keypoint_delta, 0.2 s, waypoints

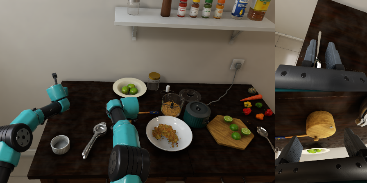R -13 856 863, -11 89 44, -97 0 -24, 94. L -415 872 1090, -16 60 78, 98 0 19, 24. Camera 949, 4 61 79, 100 -6 0

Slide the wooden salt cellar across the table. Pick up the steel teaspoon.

R500506503 L500505502500500500500500500
